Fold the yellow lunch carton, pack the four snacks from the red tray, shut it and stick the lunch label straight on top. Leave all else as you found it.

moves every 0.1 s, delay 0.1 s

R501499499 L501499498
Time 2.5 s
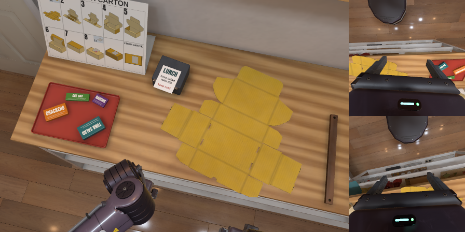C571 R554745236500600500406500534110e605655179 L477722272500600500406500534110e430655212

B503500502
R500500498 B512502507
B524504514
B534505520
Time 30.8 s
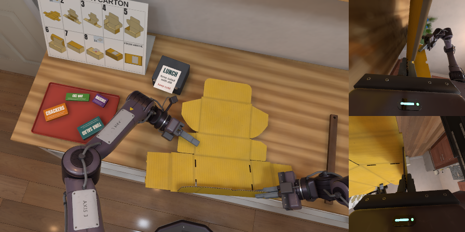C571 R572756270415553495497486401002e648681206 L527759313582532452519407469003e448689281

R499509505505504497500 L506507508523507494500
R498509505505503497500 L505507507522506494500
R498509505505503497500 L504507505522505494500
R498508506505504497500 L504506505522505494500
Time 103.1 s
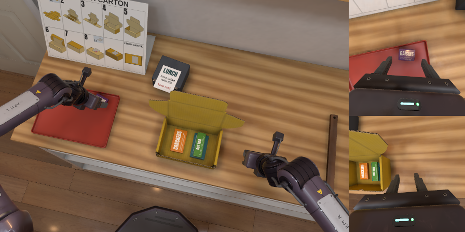C571 R571752302495592540598513483040e614672213 L431775361515595526587499451082e383669290

L500520499
L499510498
L499502498
L500499499
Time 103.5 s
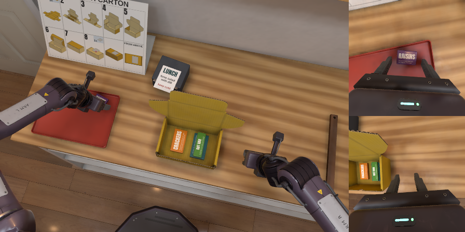C571 R571752302495592540598513483040e614672213 L431781361515595527587500451082e385672291

L500499499500500500468
hold
hold
L500499499
hold
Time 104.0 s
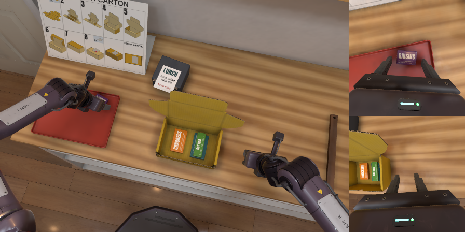C571 R571752302495592540598513483040e614672213 L431781361515595527587500451072e385672291

hold
hold
hold
L500499499500500500495
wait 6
L499485498
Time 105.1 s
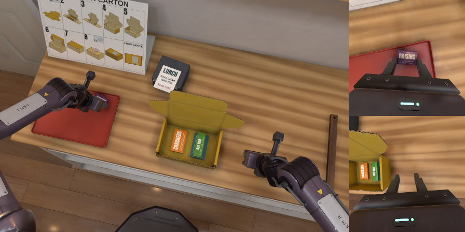C571 R571752302495592540598513483040e614672213 L431781361515595527587500451054e385672291

L498470496
L498456491500498500500
L503452483500497500500
L518462474500495500500
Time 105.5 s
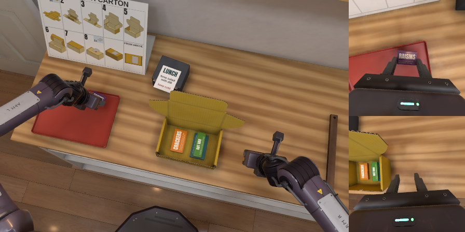C571 R571752302495592540598513483040e614672213 L431767358515595527588500453054e378665285

L533478465500493501500
L541489461500493501500e509496509
L544495460499493500500e515497514
L545498460499493500500e522498519
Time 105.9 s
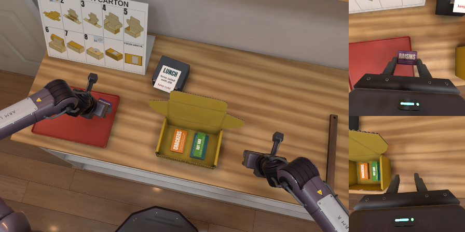C571 R571752302495592540598513483040e614672213 L445758343511595529593500462054e380663287

L547498461500494500500
L549498464500494500500
L550500468500495500500
L553500475500496500500
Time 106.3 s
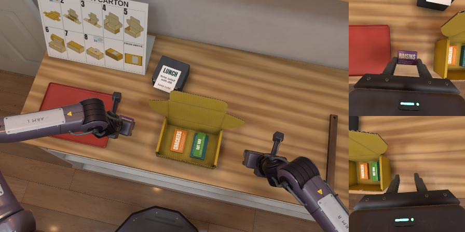C571 R571752302495592540598513483040e614672213 L467757327509595530596500471054e395664297

L554501481499497500500e557504524
L554501487500497499500e558501518
L554501491e557504513
L555499491500499500500
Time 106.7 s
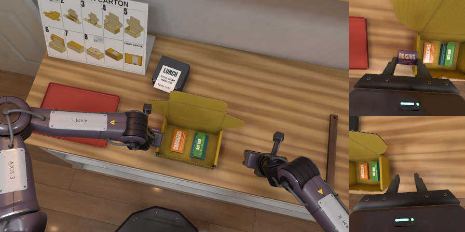C571 R572752302495592540598513483040e614672213 L488758321507595530597500475054e414664304

L551498491500498500500
L531498494
L509499497
hold
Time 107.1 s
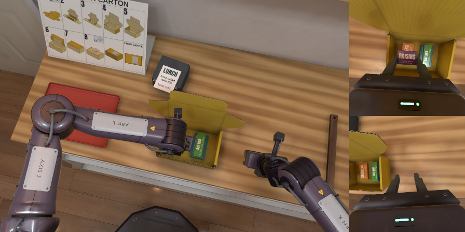C571 R572752302494592540598513483040e614672213 L509758317506595530597501478054e436667306

hold
hold
hold
L500500500
